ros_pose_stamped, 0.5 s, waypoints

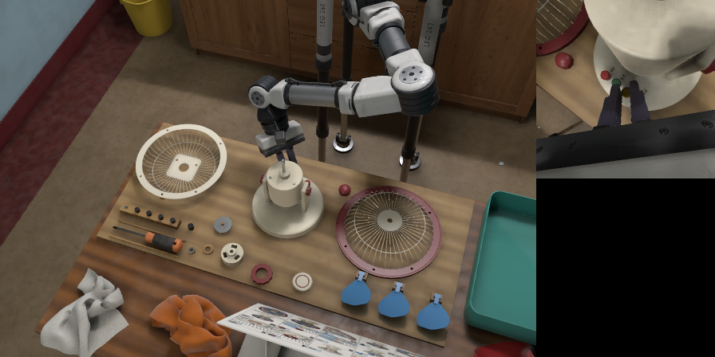R 640 -77 76, 35 38 -86, 73 -68 0, 13. Base. Camera 1413 268 1297, -50 -27 -83, -36 93 -8
pose: {position: {x: 0.6404, y: -0.0767, z: 0.0758}, orientation: {x: -0.884, y: -0.384, z: -0.245, w: 0.108}}
gripper: {position: 0.0128}
base: {forward: 0.0000, left: 0.0000, turn_left: 0.000}

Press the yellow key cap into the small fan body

pose: {position: {x: 0.6405, y: -0.0757, z: 0.0660}, orientation: {x: -0.884, y: -0.384, z: -0.245, w: 0.108}}
gripper: {position: 0.0000}
